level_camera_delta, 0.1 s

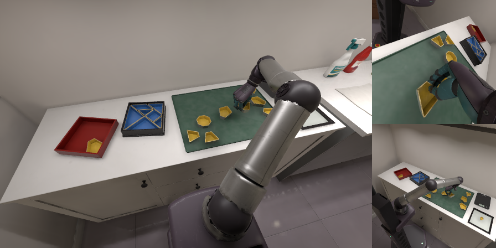R 303 568 578, 12 99 8, -85 14 -51, 0, tips 15 39 124, 24 52 125, 5 52 125, -10 40 59, -22 40 54. Base. Camera 652, 0 77 63, 100 0 0

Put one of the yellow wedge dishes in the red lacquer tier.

R419481488500524500500t503520491i497490496m500491495r500501499l500500499 B500500500
